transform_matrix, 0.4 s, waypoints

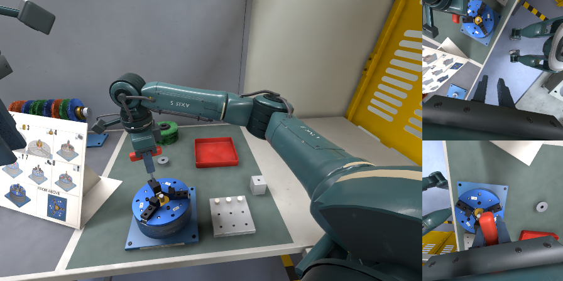R 514 -157 167, -1 -2 -100, 98 -22 -1, 17. L 398 31 380, 0 0 -100, -96 27 0, 22. Base. Head -37 34. Camera 100 -54 519, 66 -50 -57, -60 -80 0
right matrix: 0.219 0.976 -0.014 0.514 0.975 -0.219 -0.016 -0.157 -0.019 -0.010 -1.000 0.167; gripper: 0.017
left matrix: -0.267 -0.964 0.003 0.398 -0.964 0.267 0.000 0.031 -0.001 -0.003 -1.000 0.380; gripper: 0.022
base: 0.000 0.000 0.000
head: -0.648 0.602

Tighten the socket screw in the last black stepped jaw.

right matrix: 0.899 0.438 -0.018 0.514 0.438 -0.899 0.000 -0.156 -0.016 -0.008 -1.000 0.166; gripper: 0.000
left matrix: -0.267 -0.964 0.003 0.399 -0.964 0.267 0.000 0.031 -0.001 -0.003 -1.000 0.379
